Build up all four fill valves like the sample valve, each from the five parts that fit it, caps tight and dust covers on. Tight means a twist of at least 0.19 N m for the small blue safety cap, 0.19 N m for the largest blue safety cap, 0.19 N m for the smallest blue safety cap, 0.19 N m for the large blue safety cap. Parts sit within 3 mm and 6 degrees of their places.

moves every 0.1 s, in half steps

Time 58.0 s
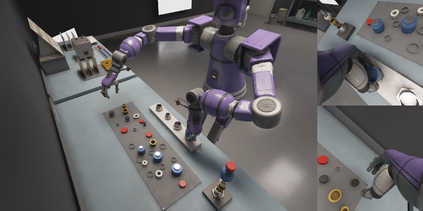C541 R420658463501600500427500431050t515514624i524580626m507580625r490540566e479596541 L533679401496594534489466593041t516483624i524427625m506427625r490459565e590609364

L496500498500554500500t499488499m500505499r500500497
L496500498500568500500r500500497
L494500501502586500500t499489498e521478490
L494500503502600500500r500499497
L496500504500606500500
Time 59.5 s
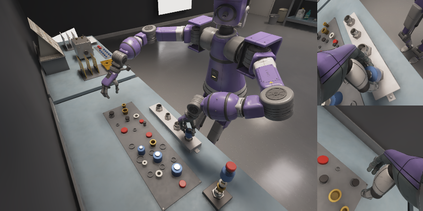C541 R420659463501600500427501431050t515514624i524580626m507580625r490540566e479596541 L532679402516594470546466418040t516481624i523426625m506426625r490457556e592596362

L508500501500612498500t498490498i500507499m500507498r500499500
L508500499500608498500e463496509
L508502497498612498500e461492510
L508500495498608498500e465494509
L506500495498608498500e467496509
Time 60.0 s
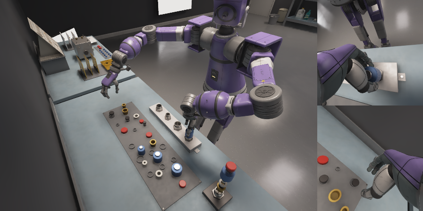C541 R420659463501600500427500431050t515514624i524580626m507580625r490540566e479596541 L533680402483594471454466418040t514482624i524427625m506426625r490457556e583596364

L505500493498612498500
L503500494498608500500
L501500494498608500500t501489499m500506499e479486508
L501500492500608500500
L499500494500596500500
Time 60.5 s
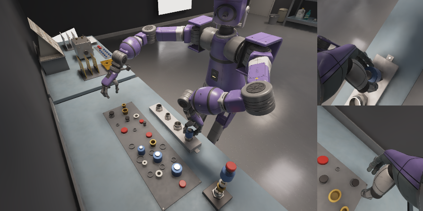C541 R420658463500600500427500431050t515514624i524580626m507580625r490540566e479596541 L533680402466594499406466497040t514482624i524427625m506427625r490457556e577594366

L500500496498574500500
L500500498498542500500
hold
hold
L500500500500498502500t501491499i499504500m500504499
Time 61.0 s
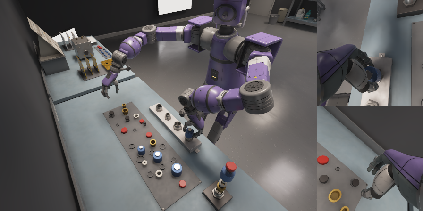C541 R420658463501600500427500431050t515514624i524580626m507580625r490540566e479596541 L533680401468594510411467530040t514482624i524428625m506427625r490457556e576593366

L500500500500496502500t500497500i500501500m500501500e500494500
L500500500500494500500t500501500i500499500m500499500
L500500500500490500500t500501500i500499500
L500500502500468500500t500502500i500498500m500498500
L500500504500438502500t500502500i500497500m500497500
